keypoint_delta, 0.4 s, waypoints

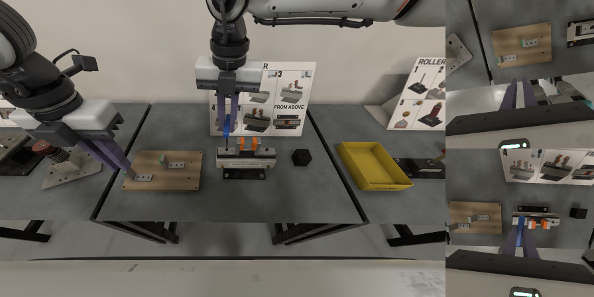R 13 288 306, 0 100 0, 99 0 -12, 15. L -247 304 188, 0 100 0, 100 0 -1, 16. Base. Head 0 52. Camera 1362, 0 79 62, 100 0 0

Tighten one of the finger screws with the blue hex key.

R500503500516500502485500499 L500500500500500501500500500 B500500500 E500499
